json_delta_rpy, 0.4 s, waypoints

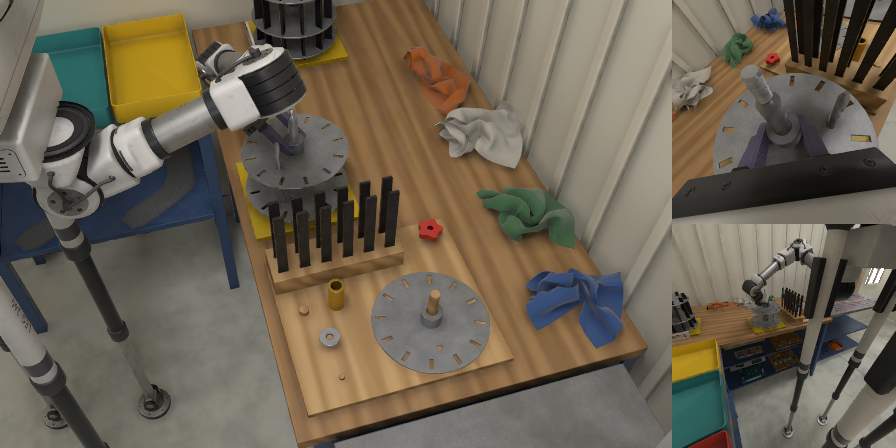R 600 261 976, 65 -41 -63, -54 -84 -1, 40. Base. Camera 616 -812 1987, 4 64 -77, 100 -7 0

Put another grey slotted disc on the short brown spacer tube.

{"arm": {"position": {"x": -2.1, "y": -0.9, "z": -34.5}, "rotation": {"roll": -0.8, "pitch": -1.3, "yaw": 0.5}, "grip": 0.00}, "base": {"forward": -0.2, "left": -0.2, "turn_left": 0.0}}
